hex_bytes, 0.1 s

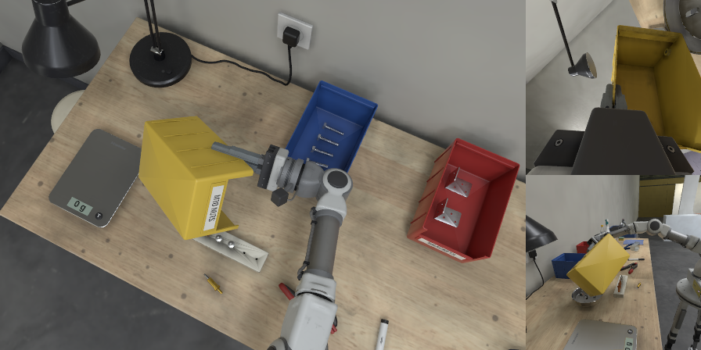R -90 809 323, -94 -1 33, -22 75 -62, 3. Camera 1035, 0 95 32, 100 0 0

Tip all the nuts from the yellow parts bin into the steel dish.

83B7F77CD8347D282AFE8
